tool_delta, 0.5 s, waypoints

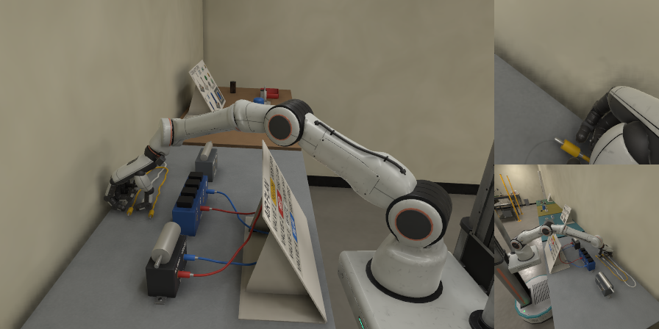R -353 648 1060, 1 100 -8, -100 0 -5, 14, tips 24 42 154, 24 92 157, 9 62 105, -14 57 94, -30 56 84. Base. Camera 1509, 1 41 91, 100 -3 0

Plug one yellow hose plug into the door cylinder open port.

R500500506500500500501t499500500i500500500m500500500r500500500l500500500 B500500500
